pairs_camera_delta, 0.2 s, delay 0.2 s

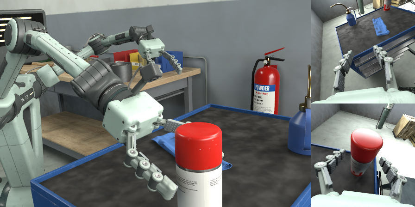R 57 99 454, 69 58 -44, -66 24 -71, 104. L 44 -112 1088, 44 66 -60, -88 18 -44, 65. Camera 331, -6 -96 -27

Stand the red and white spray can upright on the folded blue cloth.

R: position x=+5 y=+4 z=-3 rotation rx=+0.0 ry=+0.1 rz=-0.1 | L: position x=+0 y=+0 z=+0
